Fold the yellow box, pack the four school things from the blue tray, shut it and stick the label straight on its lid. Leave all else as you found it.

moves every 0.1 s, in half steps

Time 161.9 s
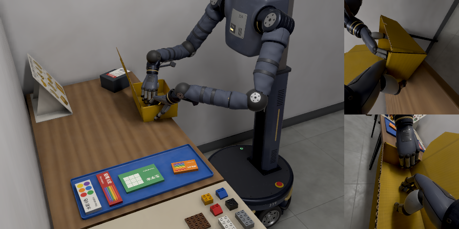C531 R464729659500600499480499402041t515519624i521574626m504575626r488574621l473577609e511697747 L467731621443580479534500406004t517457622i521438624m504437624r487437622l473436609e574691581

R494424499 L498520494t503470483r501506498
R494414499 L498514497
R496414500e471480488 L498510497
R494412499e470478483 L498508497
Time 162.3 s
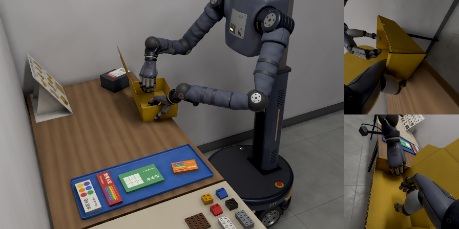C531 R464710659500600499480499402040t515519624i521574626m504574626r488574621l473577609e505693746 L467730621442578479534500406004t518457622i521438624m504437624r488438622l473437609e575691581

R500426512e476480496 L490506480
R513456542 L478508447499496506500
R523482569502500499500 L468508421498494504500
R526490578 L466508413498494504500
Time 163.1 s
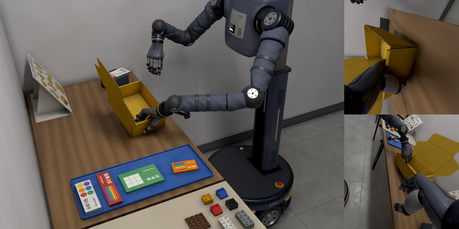C531 R473699686500600499480499402040t515519624i521574626m504574626r488575621l473577609e511689768 L455731591442578474541500409002t520455622i519436624m504440624r488443620l473437609e569684576

R528492577502500499500 L469502418499494503500
R526492578e545478566 L468502416499494503500
R519494564 L473502432
R508498531 L486502464497498502500t498472483
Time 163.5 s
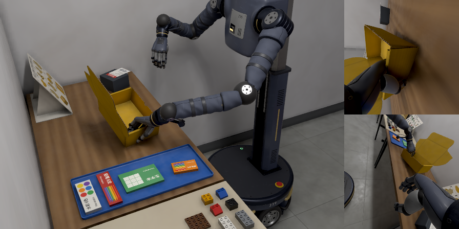C531 R478698701500600500480500402040t515519624i521574626m504574626r488575621l473577609e520684782 L449731575443578472544500410002t520455622i519436624m504440624r488443620l473437609e562680577

R502500506
R499500498502500499500
L501502497499500503500
hold
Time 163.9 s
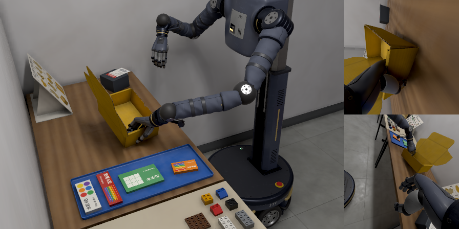C531 R478697701500600500480500402040t515519624i521574626m504574626r488575621l473577609e520684783 L449730575443577472544500410002t519455622i519436624m504440624r488443620l473437609e561679577

R500502500
L500502500496502500500
L498502501489508498500
L498502501484512494500
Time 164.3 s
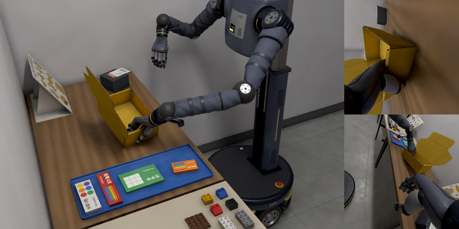C531 R478698701500600500480500402040t515519624i521574626m504574626r488575621l473577609e520684783 L449730575444577470541494409002t520455622i519436624m504440624r488443620l473437609e560679577

L498502501483512492500t497472483m500504498
L498502501483512492500
L498502501484514494500
L498502501484514494500t496472483i502521492m500503499
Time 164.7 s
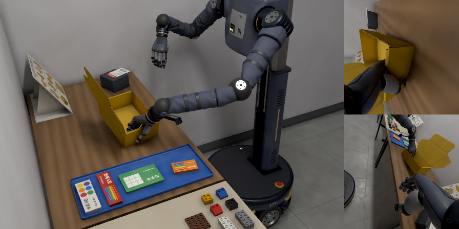C531 R478698701500600500480500402040t515519624i521574626m504574626r488575621l473577609e520684783 L449730575447578466532481407002t520455622i519436624m504441623r488443620l473437609e556675577

L498502501483514492500
L500502500484512494500
Li499519493
hold
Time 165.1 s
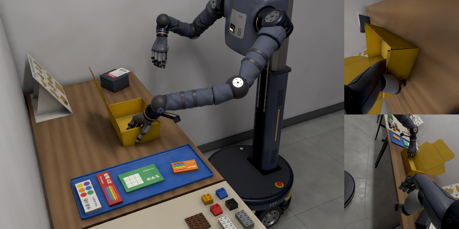C531 R478698701500600500480500402040t515519624i521574626m504574626r488575621l473577609e520684783 L449730575448577463525472407003t519456622i521436624m504439624r488443620l473437609e554673577

hold
L500502500
Lt497484492i500511497m500502499
Lt500498500i500501500m500501500
L500500500t500501500i500499500m500499500r500499500l500499500
Lt500502500i500497500m500497500r500497500l500497500
L503482498t499503499i500496500m500496500r500495500l500495500
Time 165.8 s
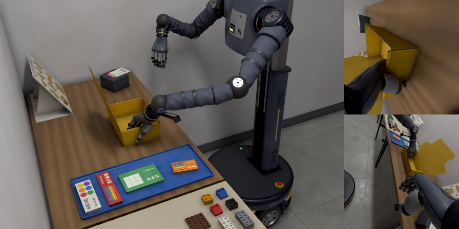C531 R478698701500600500480500402040t515519624i521574626m504574626r488575621l473577609e520684783 L449730575448577463525472407007t520458623i520435624m504438624r488442620l473436609e554673577

L510446501t498511500i500492500m500492500r500491501l500492500
L521416499503496501500t497524501i501482500m500484501r500483501l500487500
L539408494508488497500t497529502i501479500m500482501r500478501l499481501
L559422484516478492500i501486501m500486501l499486500
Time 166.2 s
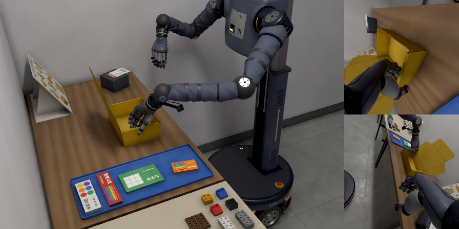C531 R478698701500600500480500402040t515519624i521574626m504574626r488575621l473577609e520684783 L453715575450578462529474408043t517478624i521418625m504423625r488425621l473421609e560670570

L577448472525464487500i500497501
L588468463531454485500t499505500i500503500r500496500
L591474456532452484500l500499500
L591476456534452483500m500499500
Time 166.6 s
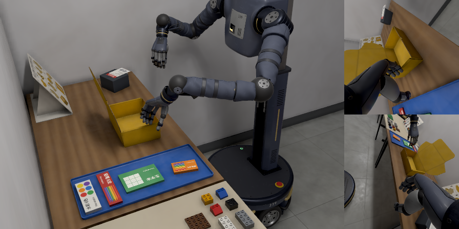C531 R478698701500600500480500402040t515519624i521574626m504574626r488575621l473577609e520684783 L472706568469589467554488417059t515490624i521415625m504416625r488415621l472414609e576668561

L592478458532452484500
L592478458532452484500e584474468
L590478455532452484500
L591478453532452484500
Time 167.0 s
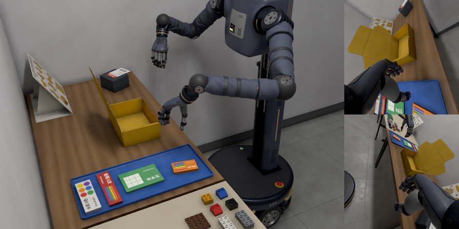C531 R478698701500600500480500402040t515519624i521574626m504574626r488575621l473577609e521683783 L496701558491599486583500444060t515491624i521415625m504416625r488415621l472413609e599661553

L592476455531452482500
L574478464526462486500
L537488483515480493500
R500500500
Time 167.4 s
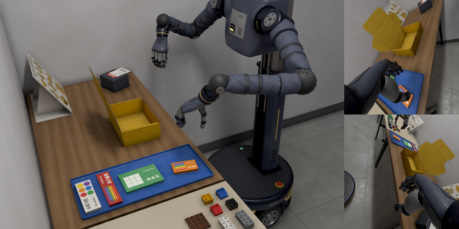C531 R478698701500600500480500402040t515519624i521574626m504574626r488575621l473577609e520683783 L509698553500600500593500464060t515491624i521415625m504416625r488415621l472413609e608656551

hold
hold
L502500499
L502500499
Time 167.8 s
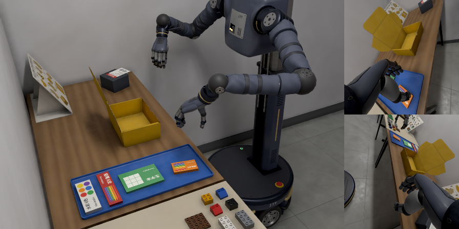C531 R478698701500600500480500402040t515519624i521574626m504574626r488575621l473577609e521683783 L508698553500600500593500463060t515491624i521415625m504416625r488415621l472413609e608657551

B506500500
B517500500
B530500501
B542500501
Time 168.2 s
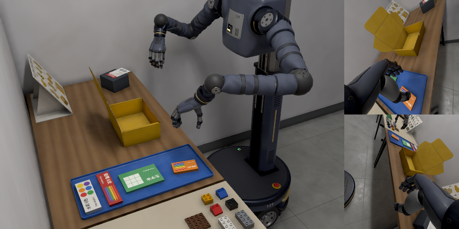C531 R473697699500600500480500402040t515519624i521574626m504574626r488575621l473577609e515683780 L503697551499600500593500463060t515491624i521415625m504416625r488415621l472413609e601657548

B551500502
B558500502
B562500502
B563500501
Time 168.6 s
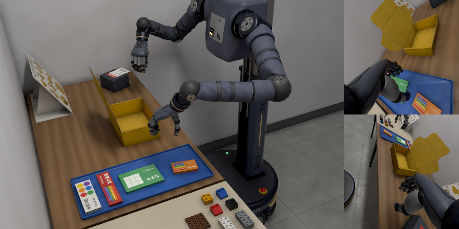C531 R450698688500600500480500402040t515519624i521574626m504574626r488575621l473577609e492683770 L480698540500600500593500464060t515491624i521415625m504416625r488415621l472413609e579657539

B561500501
B557500500
B550500500
B540500500
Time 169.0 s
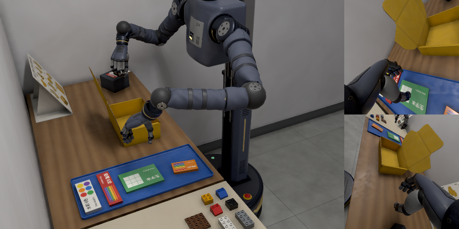C531 R426698678500600500480501402040t515519624i521574626m504574626r488575621l473577609e469683760 L457698530500600500593500464060t515491624i521415625m504416625r488415621l472413609e557657529

B528500500
B515500500
hold
hold
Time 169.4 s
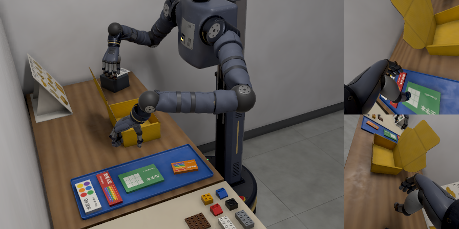C531 R419698674501600501480501402040t515519624i521574626m504574626r488575621l473577609e462683757 L450698526500600500593500464060t515491624i521415625m504416625r488415621l472413609e550657525

hold
hold
hold
hold
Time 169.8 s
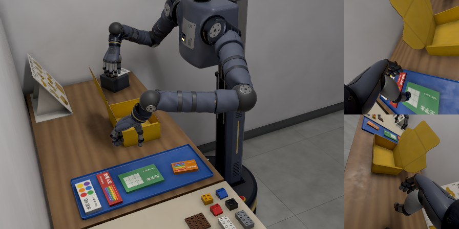C531 R419698675500600500480500402040t515519624i521574626m504574626r488575621l473577609e462683757 L450698527500600500593500464060t515491624i521415625m504416625r488415621l472413609e550657525

hold
hold
hold
hold
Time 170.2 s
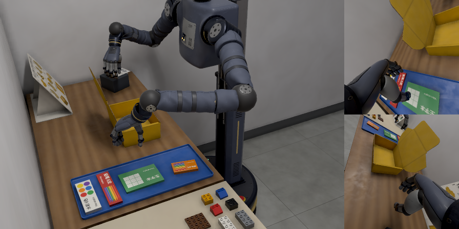C531 R420698675500600500480500402040t515519624i521574626m504574626r488575621l473577609e462683757 L451698527500600500593500464060t515491624i521415625m504416625r488415621l472413609e550657525

L508524490500522500500t500508500i500492500m500492500r500492500l500496499
L516548480501544502500t500516500i500484500m500484500r500484500l500489497
L519558478501550502500t500522498i500483500m500477499r500477499l499480491
L518556479501550502500t500522494i500478494m500477495r500477495l499479488
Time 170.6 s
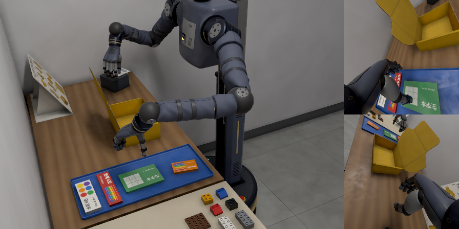C531 R420698675500600500480500402040t515519624i521574626m504574626r488575621l473577609e462683757 L453706524499600500581501441089t515505624i521401625m504401625r488400622l472402606e547660527

L518556479500552500500t500516494
L518556479500552500500l500493495
L517554478500552500500
L517550478500548500500t500501499
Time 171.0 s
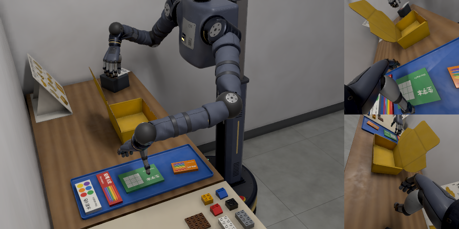C531 R420698675500600500480500402040t515519624i521574626m504574626r488575621l473577609e462683757 L457718519499600502553502415096t515521618i521386620m504386621r488385617l472388596e538665529

L510530486500530500500
hold
L500500500
hold
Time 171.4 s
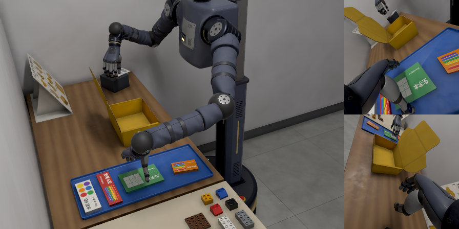C531 R420698675500600500480500402040t515519624i521574626m504574626r488575621l473577609e462683757 L459722517499600502541502409096t515521618i521386619m504386620r488385617l472388597e533666530

L500504500
L498522501500502500500
L498542501
L498540501
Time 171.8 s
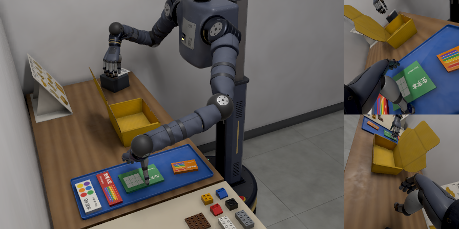C531 R420698675500600500480500402040t515519624i521574626m504574626r488575621l473577609e462683757 L458727518499600502540502408096t515521618i521386619m504385620r488385617l472388597e531668531

L500526500
L500518500
L500516500
L500512500
